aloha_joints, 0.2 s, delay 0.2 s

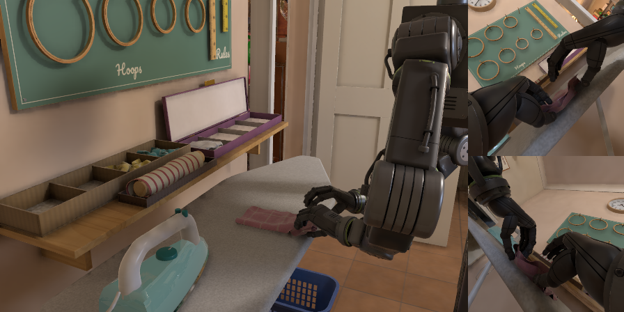R joints -16 15 -49 92 0 30 -7, 287 100 915, 60 66 -45, 24 39 89, 40, tips 12 13 105, 17 65 105, 3 66 105, -10 66 102, -23 68 92. L joints -9 57 -73 114 -95 -60 125, 284 161 901, 67 -23 -70, -67 22 -71, 14, tips 13 -25 104, 18 -52 105, 3 -52 105, -10 -50 102, -23 -53 92. Torso joints 868. Base. Camera -9 1013 1366, 48 -82 -30, -86 -50 0
[-0.150, 1.001, -1.273, 1.986, -1.652, -1.042, 2.176, 0.18, 0.013, -0.025, 0.104, 0.018, -0.052, 0.105, 0.003, -0.052, 0.105, -0.010, -0.050, 0.102, -0.023, -0.053, 0.092, -0.279, 0.269, -0.860, 1.613, 0.002, 0.518, -0.117, 0.49, 0.012, 0.013, 0.105, 0.017, 0.065, 0.105, 0.003, 0.066, 0.105, -0.010, 0.066, 0.102, -0.023, 0.068, 0.092, 0.868, 0.000, 0.000, 0.000]

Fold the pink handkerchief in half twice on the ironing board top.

[-0.154, 1.005, -1.269, 1.999, -1.621, -1.030, 2.157, 0.07, 0.013, -0.030, 0.104, 0.018, -0.048, 0.105, 0.003, -0.049, 0.105, -0.010, -0.047, 0.102, -0.023, -0.049, 0.092, -0.279, 0.269, -0.860, 1.613, 0.002, 0.518, -0.117, 0.49, 0.012, 0.014, 0.105, 0.018, 0.065, 0.105, 0.003, 0.066, 0.105, -0.010, 0.066, 0.102, -0.023, 0.068, 0.092, 0.868, 0.000, 0.000, 0.000]
